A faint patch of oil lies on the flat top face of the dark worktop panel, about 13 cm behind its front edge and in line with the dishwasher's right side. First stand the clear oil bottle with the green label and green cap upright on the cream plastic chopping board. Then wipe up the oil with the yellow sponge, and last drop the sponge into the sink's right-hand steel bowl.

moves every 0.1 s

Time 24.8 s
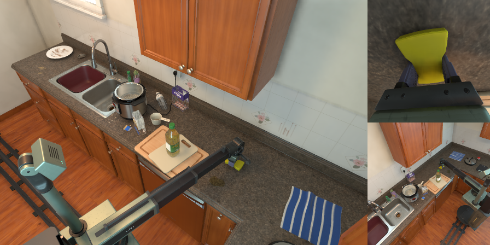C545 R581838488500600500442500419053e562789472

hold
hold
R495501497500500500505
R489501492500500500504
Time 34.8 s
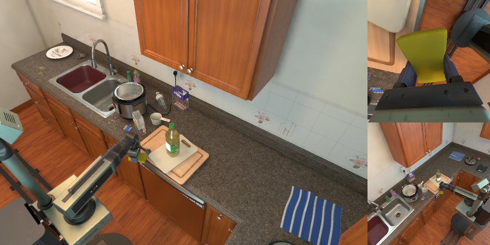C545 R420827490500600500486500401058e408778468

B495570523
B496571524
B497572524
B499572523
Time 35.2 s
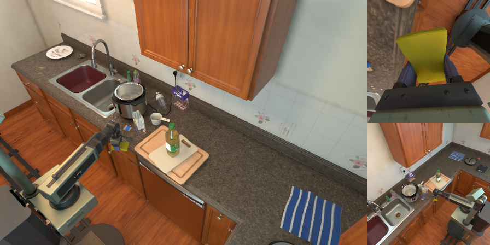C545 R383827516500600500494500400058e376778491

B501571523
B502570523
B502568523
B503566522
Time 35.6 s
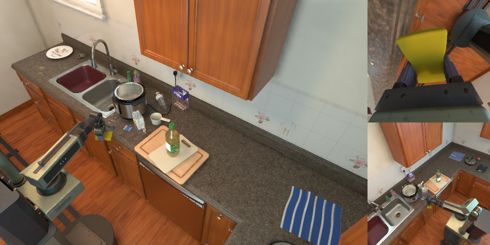C545 R350827539500600500501500400058e345778513

B505563521
B506560520
B506556519
B506552517
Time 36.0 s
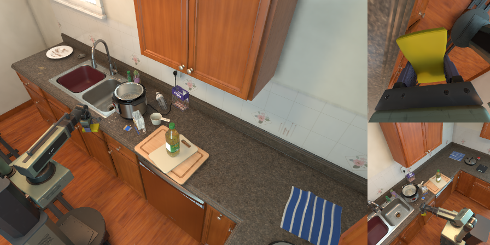C545 R322827557500600500507500400058e317778531

B506547515
B507542514
B506536513
B505531511
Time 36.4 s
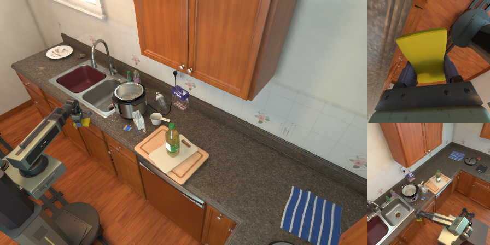C545 R302827570500600500511500401058e298778544

B505525508
B504519506
B502513504
B501507503
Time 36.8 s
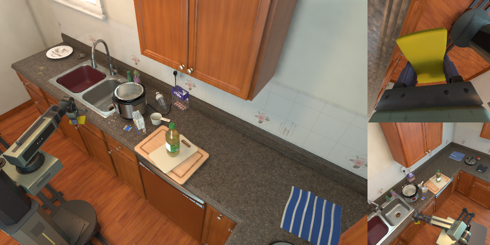C545 R294827575500600500513500401058e289778550

hold
hold
hold
hold
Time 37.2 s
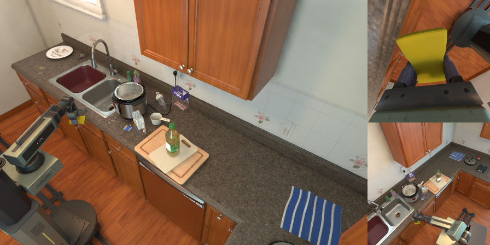C545 R294827575500600500513500401058e288778551

hold
R501500503
R505500514
R512500535
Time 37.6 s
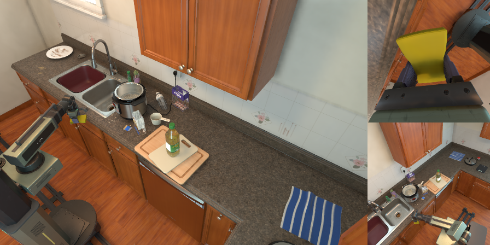C545 R296827580500600500513500401058e289778553

R519500558500501500500
R526500577500502500500
R533500591500502500500
R537500599
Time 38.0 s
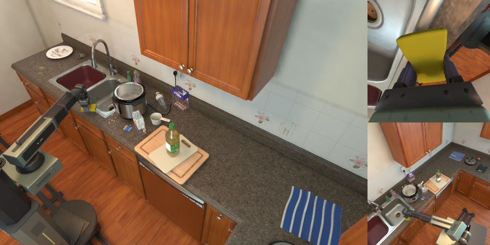C545 R308827615499600499510499401058e300778586

R538500599501501500500
R537500592501502499500
R533500579
R525500561501501500500
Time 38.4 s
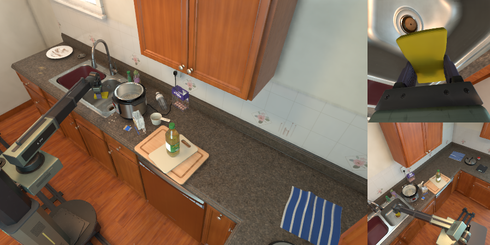C545 R323827653500600499508499400058e314778626

R516500538501501500500
R507500517
hold
hold
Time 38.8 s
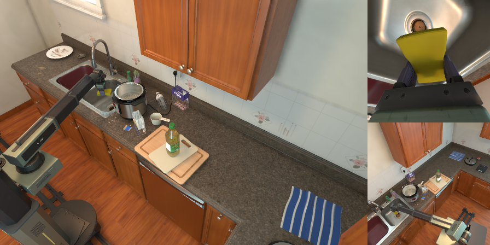C545 R326827660500600500508500400058e319778636

R500500499
hold
hold
R500501500
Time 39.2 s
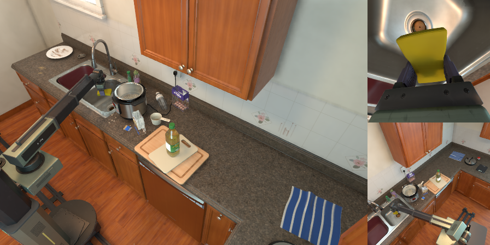C545 R326827660500600500508500400058e319778636

R500505500e500505501
R500512500e500512501
R500519500e500518501
R500525500e500521501
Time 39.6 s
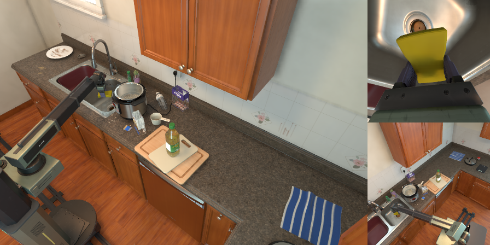C545 R326833660500600500508500400058e319783636

R500529500e500522501
R500529500e500522501
R500529500e500522501
R500529500e500522501
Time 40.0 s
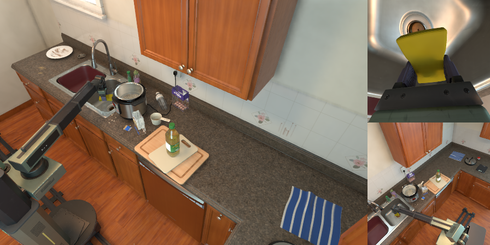C545 R326843660500600500508500400058e319793636

R500528500e500521501
R500528500e500521501
R500528500e500521501
R500527500e500522501
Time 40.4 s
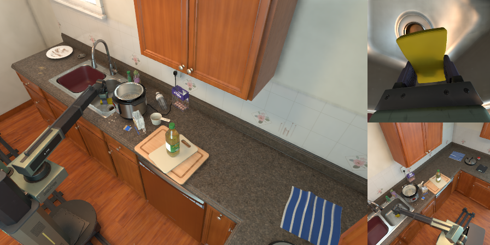C545 R326852660500600500508500400058e319803636

R500522500e500522501
R500514500e500514501
hold
hold
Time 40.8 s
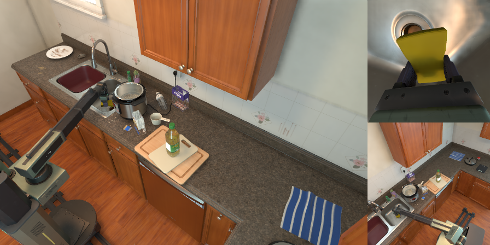C545 R326858660500600500508500400058e319810636

hold
R500500500500500500536
hold
hold
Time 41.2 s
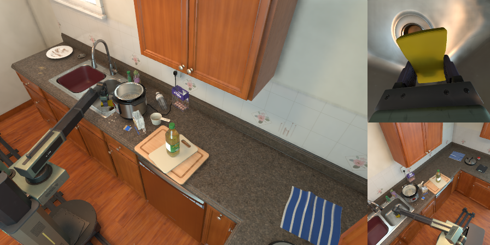C545 R326858660500600500508500400058e319809636

hold
hold
hold
hold
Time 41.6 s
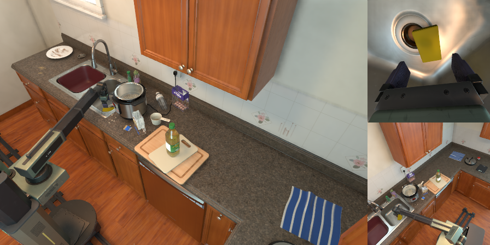C545 R326858660500600500508500400094e319809636

hold
R500499500
R500493500e500493501
R500486500e500486501
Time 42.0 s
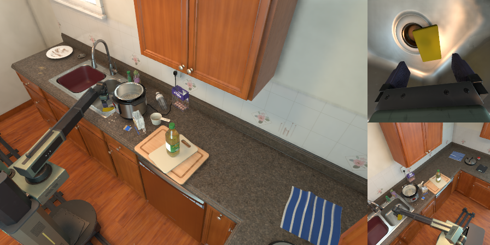C545 R326856660500600500508500400094e319808636

R500478500e500481501
R500473500e500479501
R500471500e500478501
R500472500e500478501
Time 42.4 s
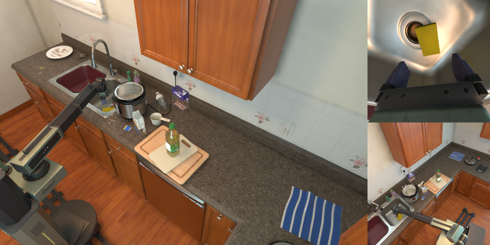C545 R326846660500600500508500400094e319799636

R500472500e500478501
R500472500e500479501
R500472500e500478501
R500474500e500479501
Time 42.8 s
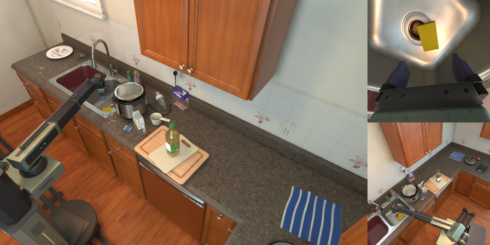C545 R326836660500600500508500400094e319789636

R500479500e500479501
R500487500e500487501
hold
hold
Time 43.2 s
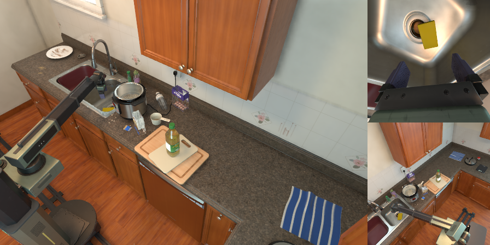C545 R326832660500600500508500400094e319783636

hold
hold
hold
hold
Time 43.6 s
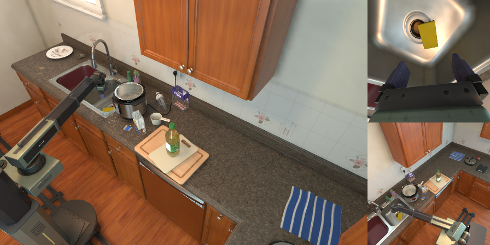C545 R326832660500600500508500400094e319783636

hold
hold
hold
hold
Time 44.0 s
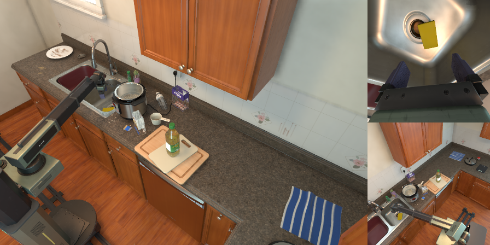C545 R326832660500600500508500400094e319783636

hold
hold
hold
hold
